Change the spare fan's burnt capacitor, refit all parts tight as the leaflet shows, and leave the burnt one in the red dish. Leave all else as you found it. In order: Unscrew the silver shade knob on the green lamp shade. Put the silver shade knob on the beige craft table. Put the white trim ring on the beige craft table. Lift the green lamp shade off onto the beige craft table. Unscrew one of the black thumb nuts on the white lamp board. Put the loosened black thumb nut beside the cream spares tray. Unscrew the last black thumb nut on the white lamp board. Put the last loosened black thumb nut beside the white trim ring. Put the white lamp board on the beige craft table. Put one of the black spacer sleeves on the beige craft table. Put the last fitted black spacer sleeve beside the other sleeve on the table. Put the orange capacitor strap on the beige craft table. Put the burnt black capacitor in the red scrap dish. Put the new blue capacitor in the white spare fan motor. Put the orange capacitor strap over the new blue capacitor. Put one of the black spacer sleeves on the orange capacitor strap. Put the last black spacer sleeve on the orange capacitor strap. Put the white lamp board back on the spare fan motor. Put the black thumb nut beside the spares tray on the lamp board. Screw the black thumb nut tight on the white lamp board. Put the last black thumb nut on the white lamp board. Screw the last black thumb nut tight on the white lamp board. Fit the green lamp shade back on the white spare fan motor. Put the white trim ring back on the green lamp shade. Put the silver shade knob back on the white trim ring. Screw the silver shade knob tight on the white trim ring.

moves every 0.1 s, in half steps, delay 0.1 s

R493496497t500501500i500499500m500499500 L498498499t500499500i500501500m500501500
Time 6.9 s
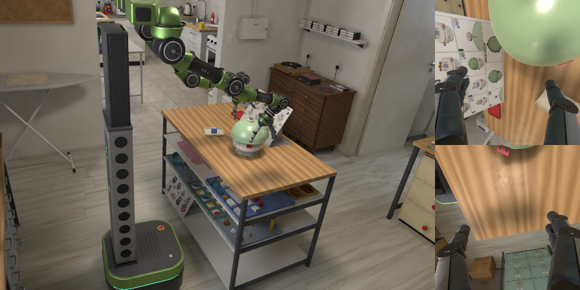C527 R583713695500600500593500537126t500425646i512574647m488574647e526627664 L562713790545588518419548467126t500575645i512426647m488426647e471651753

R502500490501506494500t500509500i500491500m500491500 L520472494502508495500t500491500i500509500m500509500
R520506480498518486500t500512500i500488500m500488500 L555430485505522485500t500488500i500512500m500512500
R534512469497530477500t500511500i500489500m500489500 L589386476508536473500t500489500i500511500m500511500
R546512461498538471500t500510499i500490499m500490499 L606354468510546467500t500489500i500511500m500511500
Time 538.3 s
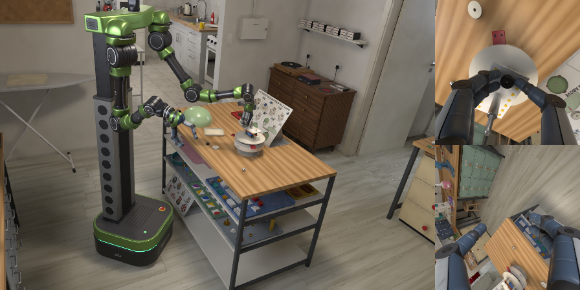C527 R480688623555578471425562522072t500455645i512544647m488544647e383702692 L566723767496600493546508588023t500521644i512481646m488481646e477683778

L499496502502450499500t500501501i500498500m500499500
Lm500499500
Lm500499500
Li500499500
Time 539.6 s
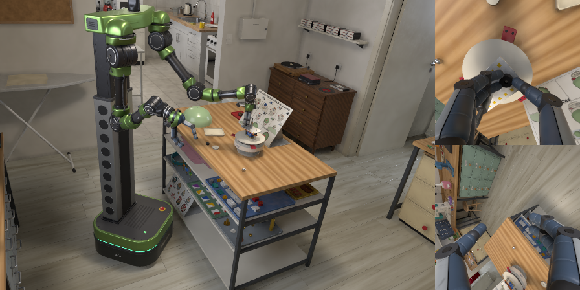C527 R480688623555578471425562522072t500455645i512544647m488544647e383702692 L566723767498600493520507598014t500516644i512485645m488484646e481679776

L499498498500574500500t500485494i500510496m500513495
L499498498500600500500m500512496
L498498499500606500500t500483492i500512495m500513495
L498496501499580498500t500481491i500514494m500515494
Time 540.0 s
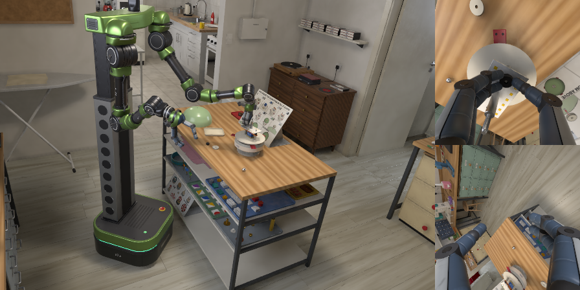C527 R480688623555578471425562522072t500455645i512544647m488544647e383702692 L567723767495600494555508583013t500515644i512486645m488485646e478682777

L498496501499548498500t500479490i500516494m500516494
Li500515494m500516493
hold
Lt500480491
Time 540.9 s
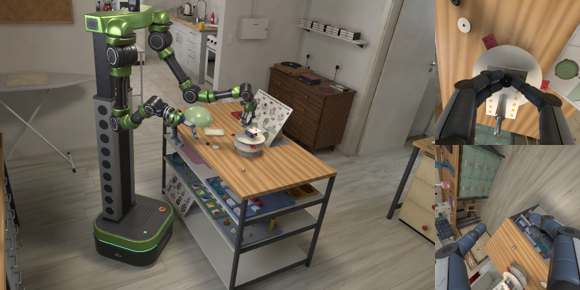C527 R480688623555578471425562522072t500455645i512544647m488544647e383702692 L567723767494600495579507561012t500515644i512486645m488486645e474685779

L496498499499612498500t500481491i500514494m500515494
L496498499499586498500
L496496499499552498500
hold
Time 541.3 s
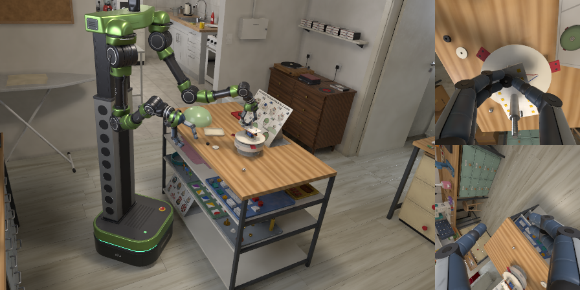C527 R480688623555578471425562522072t500455645i512544647m488544647e383702692 L567723766493600499599508513012t500515644i512486645m488486645e471687782

L497498503500510500500m500513494
hold
Lt500481492m500512495
hold
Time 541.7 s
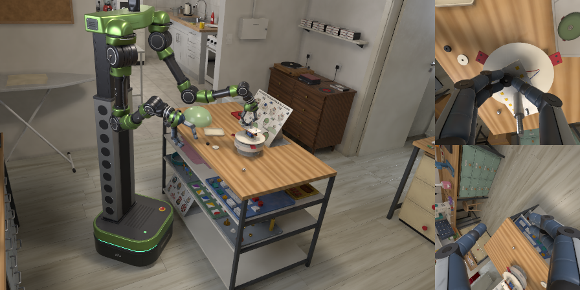C527 R480688622555578471425562522072t500455645i512544647m488544647e383702692 L567723766493600500600507503012t500515644i512485645m488487645e471688782

L495498503t500486494i500511496m500509496
L495498503500500500500t500495498i500504499m500503499
L495498503500492500500t500501500i500499500m500499500
L495498503500460500500t500502500i500498500m500498500
L495498505500424500500t500503500i500497500m500497500
L497500503500396500500i500497500m500497500
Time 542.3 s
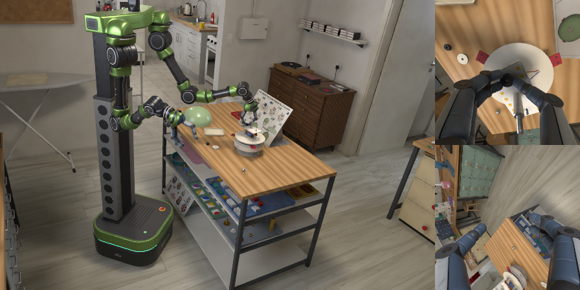C527 R480688623555578471425562522072t500455645i512544647m488544647e383702692 L567722766493600499599507508016t500518644i512484646m488485646e471688782

L497500503500384500500
L499498502500380500500
L499498502502378499500m500499500
L499498502502376499500i500499500m500498500
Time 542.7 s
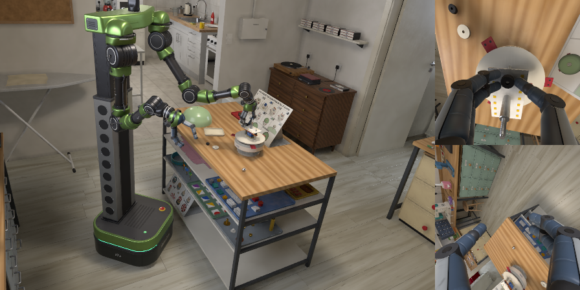C527 R480688623555578471425562522072t500455645i512544647m488544647e383702692 L566723767494600495578508562021t500520644i512481646m488482646e474685779

L499498502502382499500t500501501i500498501m500497501
L499496502502414499500t500502501
L499496502502450499500t500502501
Li500499500m500499500
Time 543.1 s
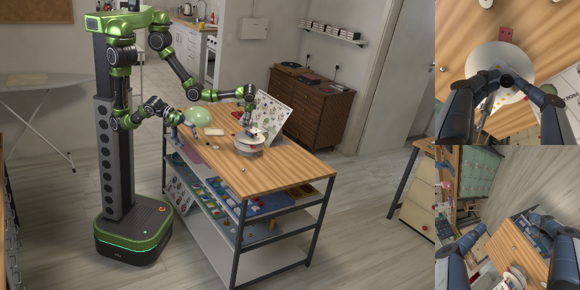C527 R480688623555578471425562522072t500455645i512544647m488544647e383702692 L567723767498600492527508596024t500521645i512480646m488480646e480680777

Li500499500m500499500
Lt500501500
hold
Lt500496500i500504500m500504500
L498500501500502500500i500505500m500505500
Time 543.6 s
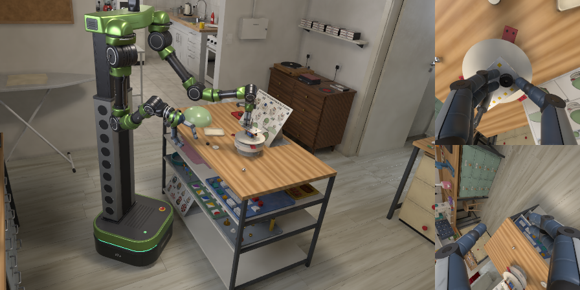C527 R480688623555578471425562522072t500455645i512544647m488544647e383702692 L567722767499600493518507598026t500522645i512479647m488479647e481679776

Li500505500m500505500
L498500501500504500500t500500501i500501500m500501500
Lt500492497i500506498m500506498
L496498501500504500500t500484493i500512495m500513495
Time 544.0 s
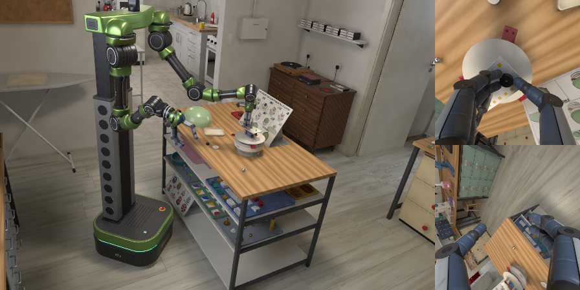C527 R480688623555578471425562522072t500455645i512544647m488544647e383702692 L567722767499600493519507598018t500519645i512483647m488483647e481679776

L496498501500510500500t500486494i500511496m500511496
L498498501500540500500t500490496i500508497m500508497
L498498499500574500500t500489496i500509497m500510497
L498496499500600500500t500486495i500511496m500511496
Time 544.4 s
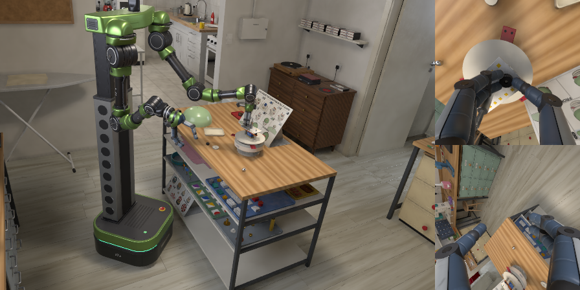C527 R480688623555578471425562522072t500455645i512544647m488544647e383702692 L567723767498600493526507596013t500516644i512485646m488485646e480680776

L498496499500606500500t500484493i500513495m500512495
L498496501499582498500t500482492i500514495m500514495
Lt500480491i500514494m500514494
Lt500481492i500515494m500512495
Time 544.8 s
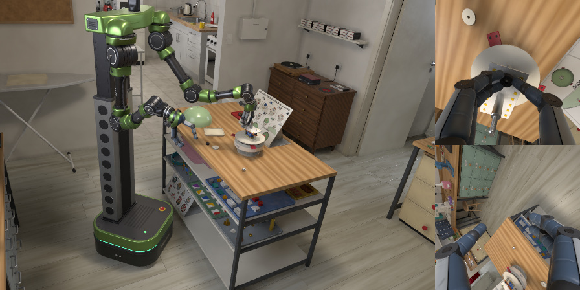C527 R480688623555578471425562522072t500455645i512544647m488544647e383702692 L567723766494600495570508571012t500516644i512486646m488487645e475684778

Lt500482492
Li500515494m500510496
Lt500483493
L494498502500508500500i500514494
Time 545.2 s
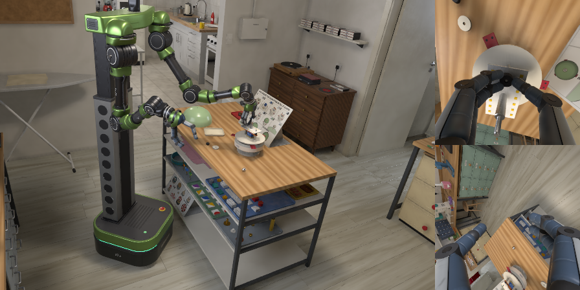C527 R480688622555578471425562522072t500455645i512544647m488544647e383702692 L567723766495600495576507565012t500516644i512485646m488487645e474685779

L494498502500540500500t500484493
L494498502501576502500m500509496
L494498502501606502500
L495498503500612500500i500515494m500506497
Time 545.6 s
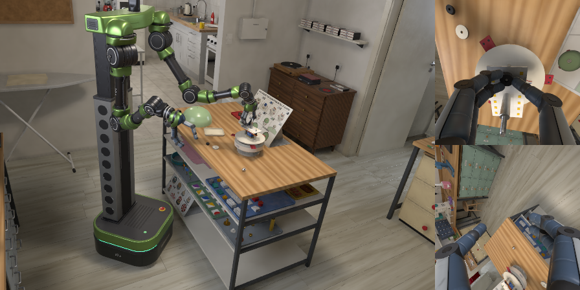C527 R480688622555578471425562522072t500455645i512544647m488544647e383702692 L567723766493600496588508546012t500516644i512484646m488490645e473686780

L495496505499586498500
Li500518493m500502499
L496496507499524498500
hold
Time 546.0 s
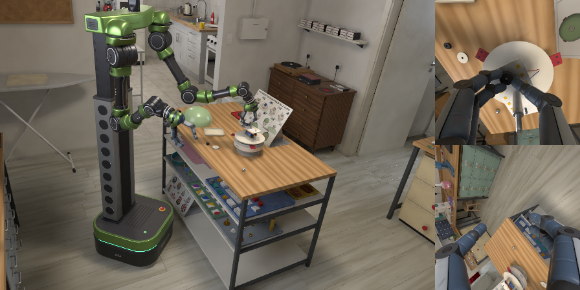C527 R480688622555578471425562522072t500455645i512544647m488544647e383702692 L567723765493600500600507505010t500515644i512483647m488492644e471688782

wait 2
L498498507500500500500t500488495i500515494m500501500
Lt500496499i500505499m500501500
L496498507t500501500i500499500m500499500
Lt500502500i500498500m500498500
L496498507t500503500i500497500m500496500
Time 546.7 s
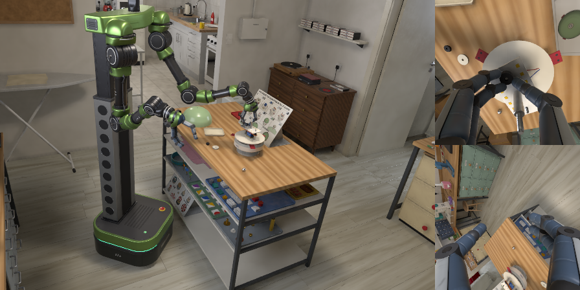C527 R480688622555578471425562522072t500455645i512544647m488544647e383702692 L567722765493600500600507502013t500517644i512481647m488492644e471688782

Lt500504500i500496500m500494500
Lt500510501i500494500m500484502
Lt500508501m500481502
Lt500505501m500482502
Lm500493501
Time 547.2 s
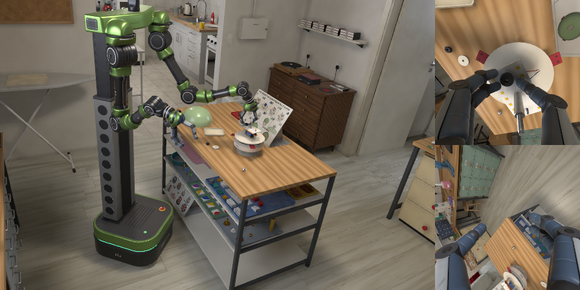C527 R480688623556578471425562522072t500455645i512544647m488544647e383702692 L566722766493600500600507502030t500525645i512475647m488479645e471688783

L500496500m500500501
L498488499t500501500
L494476500500498500500
L477454500500492500500
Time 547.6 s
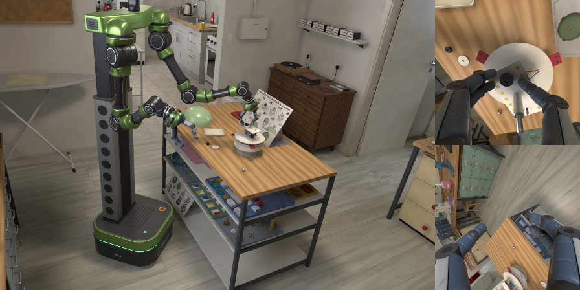C527 R480688623555578471425562522072t500455645i512544647m488544647e383702692 L567722766493600500600507502036t500526645i512474647m488473647e471688783

L455442501500482500500m500501500
L410460503500464500500
L369494505500448500500
L347544507501438502500
